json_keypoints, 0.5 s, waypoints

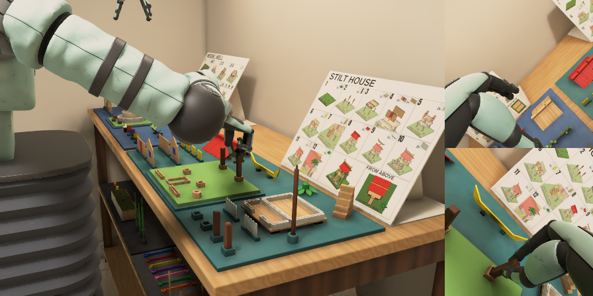R 513 -42 81, 3 -4 -100, 100 -5 3, 0, tips 13 28 104, 14 45 106, 5 38 52. L 375 417 410, 0 0 -100, -100 0 0, 81, tips 13 10 103, 18 -89 104, 3 -90 105. Base. Camera 77 -902 388, 40 87 -28, 91 -41 0
{"right": {"points": [509.2, -37.9, 200.7, 502.5, -41.6, 80.5, 522.9, -42.7, 81.2], "thumb": [12.9, 28.1, 104.5], "index": [13.7, 44.7, 105.9], "middle": [5.2, 37.7, 52.5]}, "left": {"points": [375.8, 417.2, 530.1, 324.9, 416.9, 410.4, 425.5, 416.9, 409.9], "thumb": [12.7, 10.3, 103.3], "index": [17.8, -89.0, 104.3], "middle": [3.4, -89.5, 105.3]}, "base": [0.0, 0.0, 0.000]}

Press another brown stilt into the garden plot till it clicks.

{"right": {"points": [509.4, -38.2, 190.9, 503.2, -41.9, 70.7, 523.2, -43.0, 71.4], "thumb": [15.2, 48.2, 96.7], "index": [17.7, 24.6, 97.2], "middle": [5.2, 37.7, 52.4]}, "left": {"points": [375.6, 417.2, 530.2, 324.7, 416.9, 410.4, 425.3, 417.0, 409.9]}, "base": [0.0, 0.1, 0.000]}
